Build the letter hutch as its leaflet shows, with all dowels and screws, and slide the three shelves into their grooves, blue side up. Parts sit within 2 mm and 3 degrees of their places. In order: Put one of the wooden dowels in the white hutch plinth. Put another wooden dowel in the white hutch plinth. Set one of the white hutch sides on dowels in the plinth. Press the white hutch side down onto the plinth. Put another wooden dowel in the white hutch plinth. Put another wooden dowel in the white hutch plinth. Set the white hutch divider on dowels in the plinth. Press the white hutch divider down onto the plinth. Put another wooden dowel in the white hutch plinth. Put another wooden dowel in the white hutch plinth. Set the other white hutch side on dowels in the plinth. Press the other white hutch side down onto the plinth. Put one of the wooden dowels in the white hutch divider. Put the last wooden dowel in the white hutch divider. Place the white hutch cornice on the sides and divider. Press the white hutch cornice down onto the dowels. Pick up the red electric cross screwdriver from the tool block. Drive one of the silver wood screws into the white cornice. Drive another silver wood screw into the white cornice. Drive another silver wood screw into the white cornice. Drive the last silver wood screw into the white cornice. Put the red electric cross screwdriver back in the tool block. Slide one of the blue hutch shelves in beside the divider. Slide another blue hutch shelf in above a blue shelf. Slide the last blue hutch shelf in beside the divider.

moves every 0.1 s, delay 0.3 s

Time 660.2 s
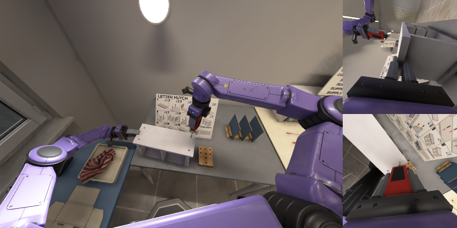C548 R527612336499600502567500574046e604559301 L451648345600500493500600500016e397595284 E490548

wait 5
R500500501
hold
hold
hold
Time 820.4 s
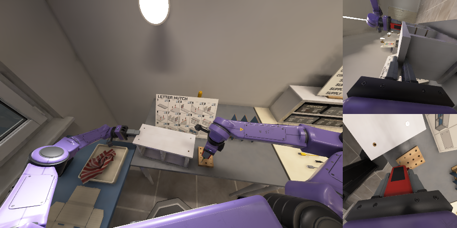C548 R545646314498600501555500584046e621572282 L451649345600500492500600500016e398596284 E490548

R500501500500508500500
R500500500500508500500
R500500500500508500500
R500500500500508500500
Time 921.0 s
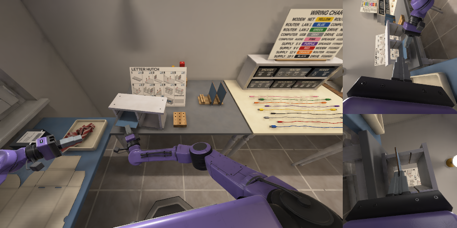C548 R428649360455499589500400500003e530618298 L392621322573531561476595480000e368589207 E490548

R501499507
R501499507
R501499507
R501499506
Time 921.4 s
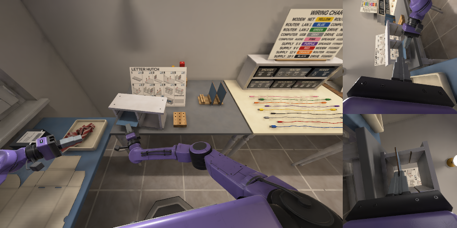C548 R429649362455500589500400500003e530618299 L391621322573531561476595480000e368589207 E490548

R501499506
R502499506
R502499507
R502499507
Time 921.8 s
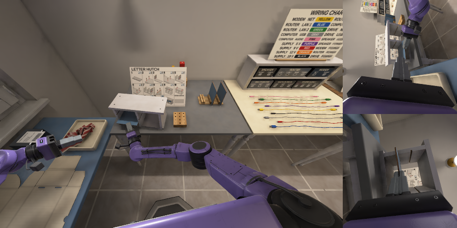C548 R429649364455500589500400500003e530617299 L392621322573531561476595480000e368589207 E490548

R502499506
R501500506
R502500507
R502499506
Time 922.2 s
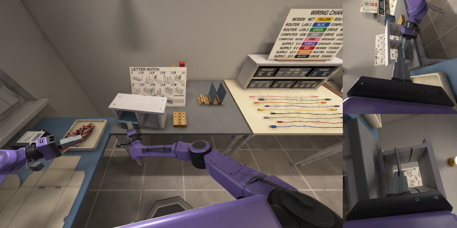C548 R429649367455500589500400500003e529616299 L392621322573531561476595480000e368589207 E490548

R502499506
R501499506
R501499506
R501499505
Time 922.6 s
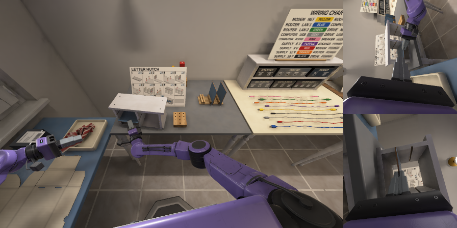C548 R430649369455499589500400500003e529616299 L392621322573531561476595480000e368589207 E490548

R501499504
R501499503
R501500502
R500500502
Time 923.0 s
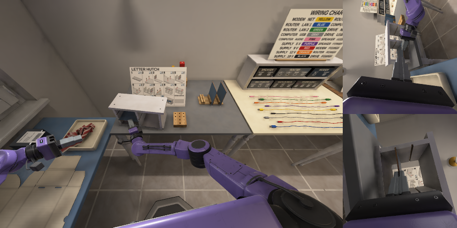C548 R430649372455500589500400500003e528615300 L392621322573531561476595480000e368589207 E490548

R500500501
hold
hold
hold
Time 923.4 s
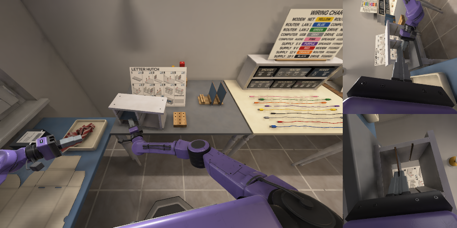C548 R430649373455499589501400499003e528615299 L391621322573531561476595480000e368589207 E490548

hold
hold
R501500500500500499500
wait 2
R500500500500500500514
R500500500500500500512
hold
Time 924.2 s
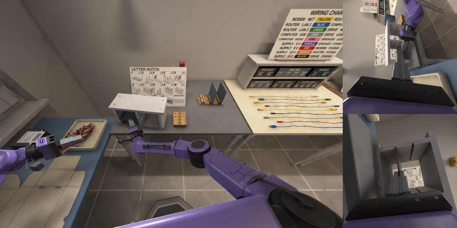C548 R430649373455500589500400500003e528615300 L392621322573531561476595480000e368589207 E490548

R500500500
hold
hold
hold
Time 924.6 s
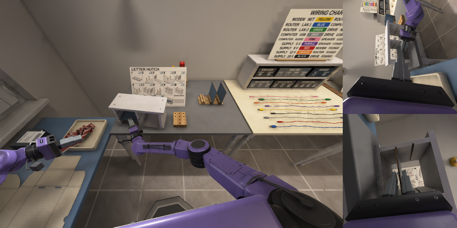C548 R430650373455500589500400500015e528615300 L391621322573531561476595480000e368589207 E490548

hold
R501500494
R503499487
R509498476e520509503
R516496469500500500505
R525493468
R534490472
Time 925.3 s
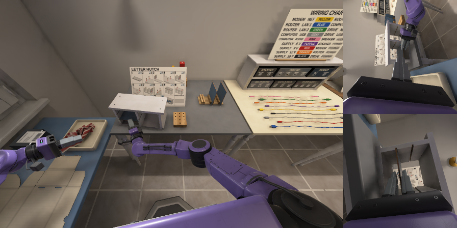C548 R432649368455500589499400500015e531616300 L392621322573531561476595480000e368589207 E490548

R539488477
R541487481e545501508
R542488484500500498500e545499506
R543490487500500496505e545496504
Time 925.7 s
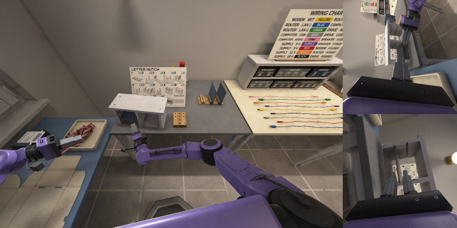C548 R441647358455500589499400500020e542619303 L391621322573531561476595480000e368589208 E490548

R545492491500500494500e545492504
R547495494501500493500e546490502
R548495495501500492500e546488500
R548495495500500492500e546485497
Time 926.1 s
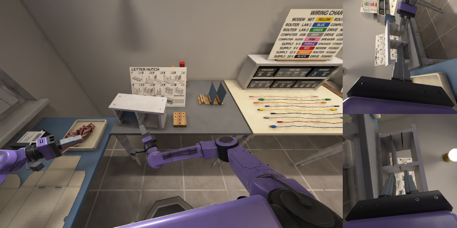C548 R458642352454503589495400501025e564617306 L391621322573531561476595480000e367589208 E490548

R548494495500500492500e546483495
R550495495500500492505e547482492
R550494495500500492500e547480489
R550494495500500492500e546478485
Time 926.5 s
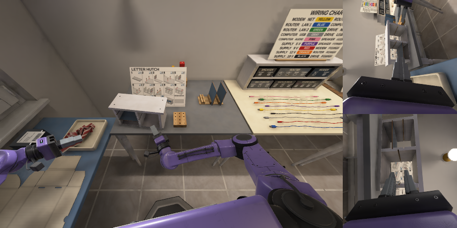C548 R476641349454508589485401501025e581612305 L391621322573531561476595480000e367589207 E490548

R549494495499500492500e544477482
R548494497499500491500e543476480
R546495504500500489500e539474479
R545497512500499487503e535472478
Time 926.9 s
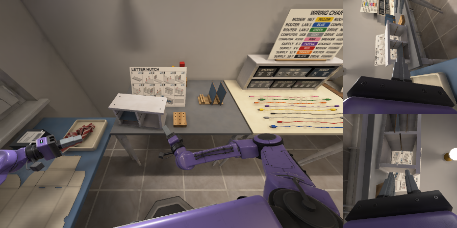C548 R492639347455512588476403501030e594606302 L391621322573531561476595480000e367589207 E490548

R544498520499499485500e531472478
R543498525499499484495
R542497526499499483500
R543498527499499483500
